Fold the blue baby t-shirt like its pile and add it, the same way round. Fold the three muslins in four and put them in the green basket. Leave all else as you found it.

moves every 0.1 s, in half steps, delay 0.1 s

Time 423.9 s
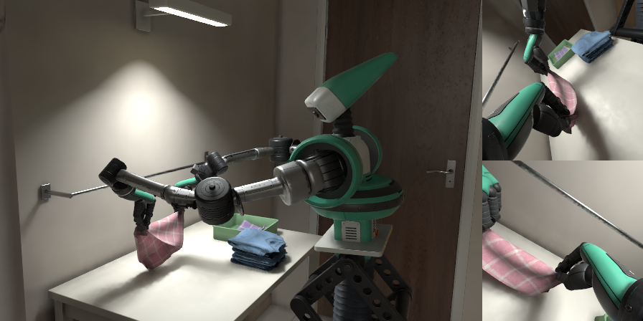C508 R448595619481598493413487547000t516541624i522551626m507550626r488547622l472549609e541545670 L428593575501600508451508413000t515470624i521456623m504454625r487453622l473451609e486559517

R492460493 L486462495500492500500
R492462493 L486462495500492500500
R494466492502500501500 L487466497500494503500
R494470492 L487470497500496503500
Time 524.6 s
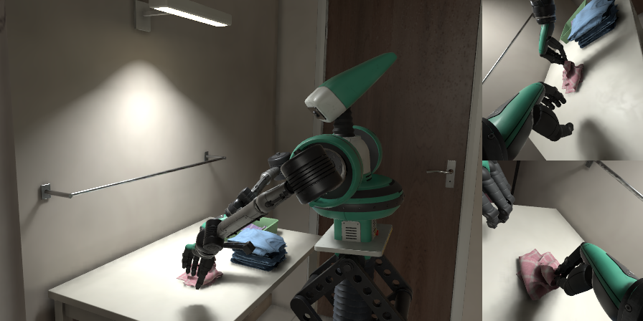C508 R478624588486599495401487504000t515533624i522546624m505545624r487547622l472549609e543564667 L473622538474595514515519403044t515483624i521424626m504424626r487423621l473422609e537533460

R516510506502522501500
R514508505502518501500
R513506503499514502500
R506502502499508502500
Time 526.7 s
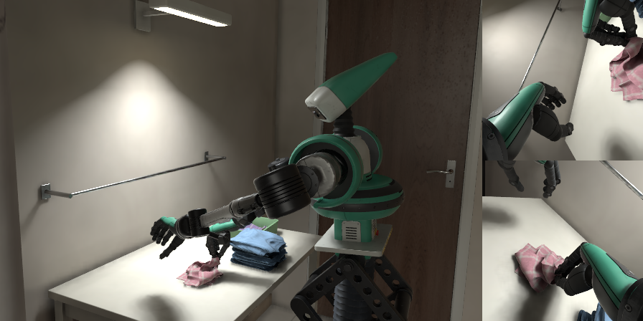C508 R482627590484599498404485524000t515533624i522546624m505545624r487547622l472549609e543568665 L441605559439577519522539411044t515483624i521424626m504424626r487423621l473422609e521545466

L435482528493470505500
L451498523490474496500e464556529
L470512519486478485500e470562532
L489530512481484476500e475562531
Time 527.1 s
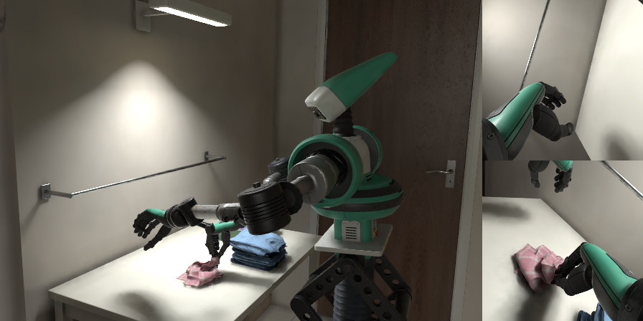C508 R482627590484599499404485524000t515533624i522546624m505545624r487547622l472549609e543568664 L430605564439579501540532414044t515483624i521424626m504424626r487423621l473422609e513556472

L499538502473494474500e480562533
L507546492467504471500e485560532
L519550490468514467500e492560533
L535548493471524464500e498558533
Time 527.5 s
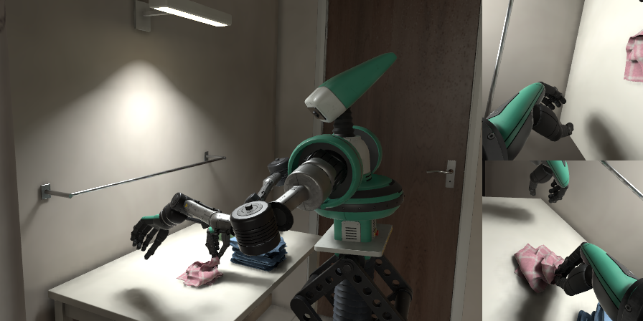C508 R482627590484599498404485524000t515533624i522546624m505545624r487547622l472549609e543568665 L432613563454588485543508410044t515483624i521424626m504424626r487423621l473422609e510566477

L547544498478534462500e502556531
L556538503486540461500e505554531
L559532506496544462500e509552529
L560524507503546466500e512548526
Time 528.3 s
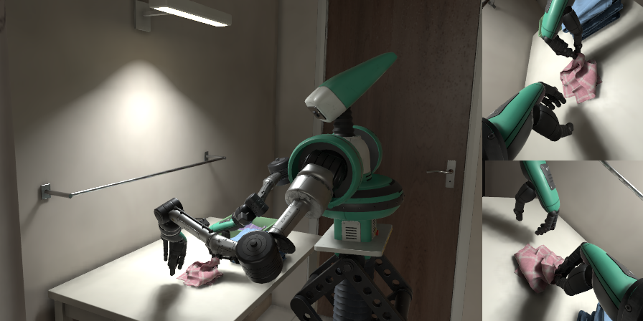C508 R482627590484599498404485524000t515533624i522546624m505545624r487547622l472549609e543568665 L456626565491600497480496402044t515483624i521424626m504424626r487423621l473422609e514588489

L533498505516528488500e511522515
L524498503514522491500e508516512
L517498502510514495500e506512508
L509498502505508497500
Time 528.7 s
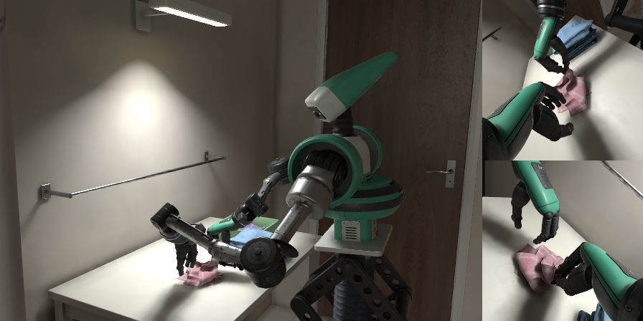C508 R482627590484599498404485524000t515533624i522546624m505545624r487547622l472549609e543568665 L461625566498600508464507407044t515483624i521424626m504424626r487423621l473422609e516592491

L503500500
hold
hold
L502504504t500499501i500502500m500502500r500501500l500502500
L503510508499500502500t500495501i500506500m500506500r500505500l500505500
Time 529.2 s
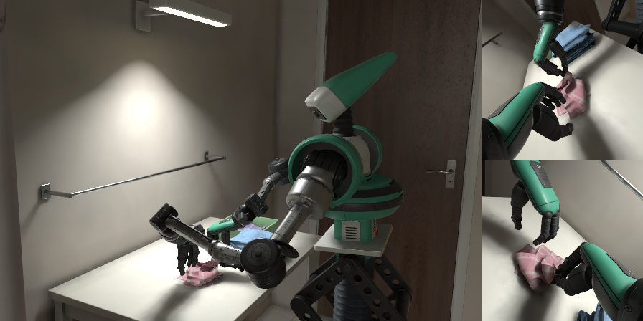C508 R482627590484599498404485524000t515533624i522546624m505545624r487547622l472549609e543568665 L462625566499600509463508408044t515483624i521424626m504424626r487423621l473422609e516592492

L505516512t500495500l500505500
L505518512t500495499i500503499m500502499r500504500
L505520512i500501500m500501500
L505520512499500502500t500499500
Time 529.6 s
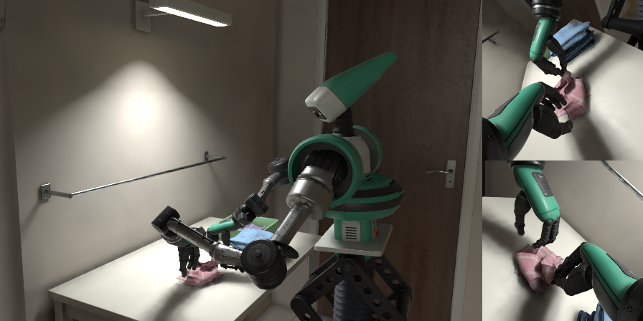C508 R482627590484599498404485524000t515533624i522546624m505545624r487547622l472549609e543568664 L463628568498600509462507408033t515478624i521430625m505429625r487428621l473427609e517593493

L504522511
L503522508497500500500
L503520505
L502518504
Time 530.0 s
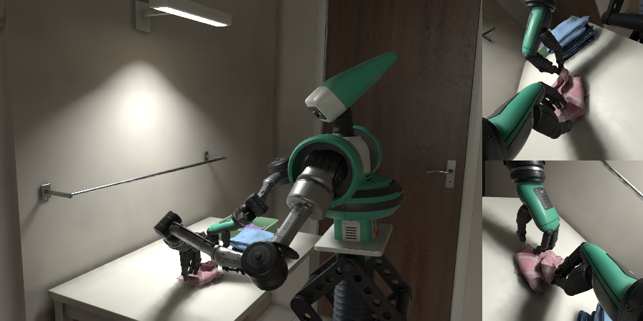C508 R482627590484599498404485524000t515533624i522546624m505545624r487547622l472549609e543568664 L464633570498600507463506407032t515477624i521430626m505430626r487429621l473427609e517595495

L502518501499500502500
L502516501
L502514501
L502510501
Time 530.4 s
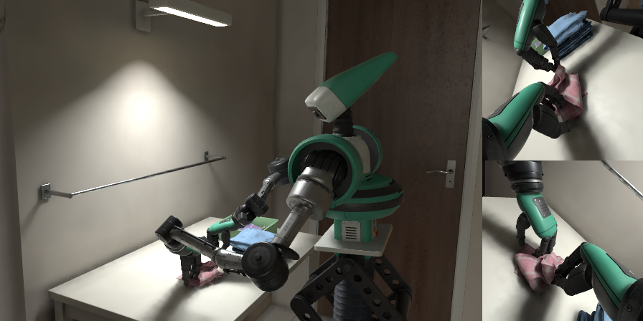C508 R482627590484599498404485524000t515533624i522546624m505545624r487547622l472549609e543568664 L464637571497600507462505407032t515477624i521430626m505430626r487429621l473427609e518596495

L500508500
L500508500m499500500
L500508500m499499500
Li500499500
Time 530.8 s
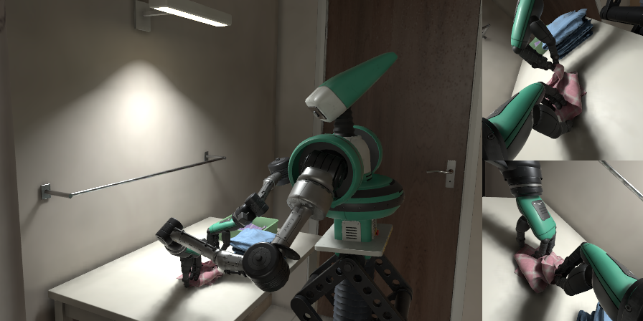C508 R482627590484599498404485524000t515533624i522546624m505545624r487547622l472549609e543568664 L464638571497600507463506407031t515477624i521430625m504430625r487429621l473427609e518596495

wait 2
Lt500495500i500504500m500505500r500505500l500505500
hold
Li500505500m500505500r500505500l500505500
Lt500494500i500505500m500505500r500505500l500505500
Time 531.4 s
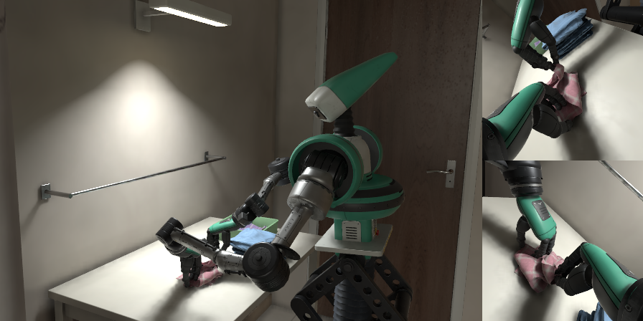C508 R482627590484599498404485524000t515533624i522546624m505545624r487547622l472549609e543568664 L464638571497600507463505407027t515475625i521432625m504433625r487433621l473431609e518596496

Li500505500m500505500l500505500
Lt500495500i500505500m500505500r500505500l500505500
Lt500494500i500505500m500505500r500505500l500505500
Lt500495500i500505500m500505500r500505500l500505500
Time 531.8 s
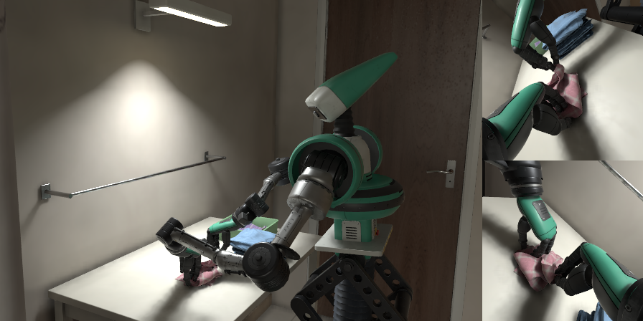C508 R482627590484599498404485524000t515533624i522546624m505545624r487547622l472549609e543568665 L464638571497600507463506407017t515470625i521437625m504438625r487438621l473437609e518596496

Lt500495500i500506500m500506500r500505500l500505500
Lt500494500i500506500m500506500r500505500l500505500
Lt500494500i500506500m500506500r500505500l500505500
Lt500494500i500506500m500506500r500505500l500505500
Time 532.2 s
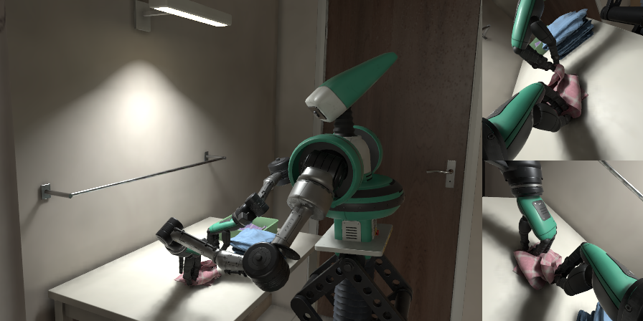C508 R482627590484599498404485524000t515533624i522546624m505545624r487547622l472549609e543568665 L464637572497600507463506407005t515463625i521443626m504445626r487444622l473443609e518596496

Lt500493500i500505500m500506500r500505500l500505500
Lt500492499i500501499m500506499r500505500l500505500
Lt500492497i500506498m501504498r500504500
Lt501484495i500511496m501507497
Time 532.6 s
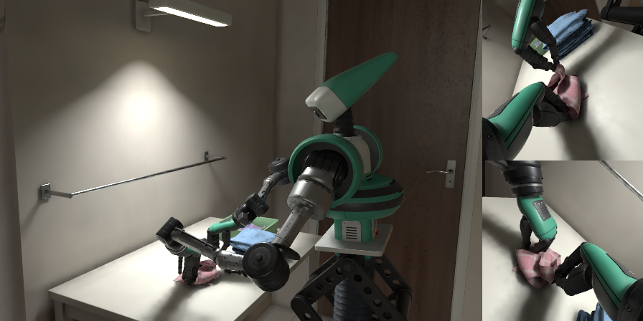C508 R482627590484599498404485524000t515533624i522546624m505545624r487547622l472549609e543568665 L464637572497600507462506407000t515462626i521446627m503448627r487451622l472449609e518596496

Lt501478493i499513496m501508497
Lt501476493i499512496m501508497
hold
hold
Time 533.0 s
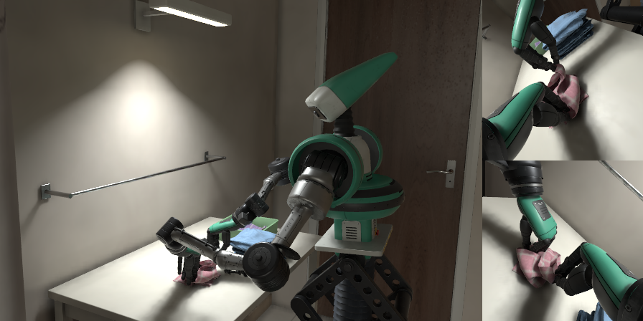C508 R482627590484599498404485524000t515533624i522546624m505545624r487547622l472549609e543568664 L464637571497600507463506407000t515461626i522447626m504449627r487453622l473451609e518596495

Lm500509496
Lt501477492
hold
hold
L500510497
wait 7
L500508497
L500506497
L498502496
L498500496
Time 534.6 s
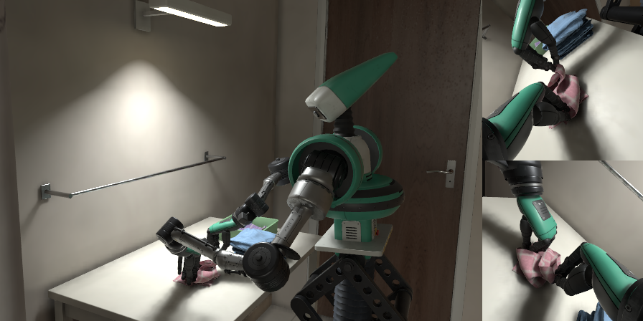C508 R482627590484599498404485524000t515533624i522546624m505545624r487547622l472549609e543568665 L464637571497600507462505407000t515461626i522448626m503449627r487453622l473451609e518596495

L500494497
L500490497
L498486499
L498482499
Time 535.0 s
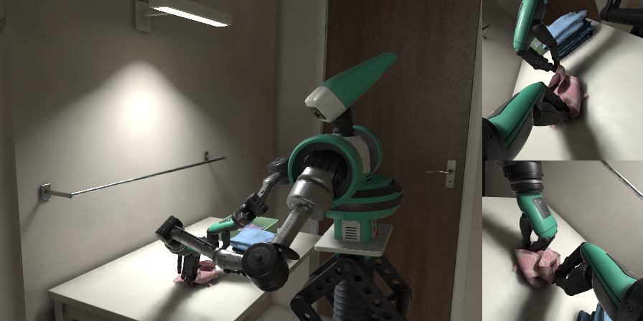C508 R482627590484599498404485524000t515533624i522546624m505545624r487547622l472549609e543568665 L464636571497600507463505407000t516462626i522448626m503450627r487453622l473451609e518595495

L498480499
L498480496500498500500
L497478495500496500500
L497476495501494498500
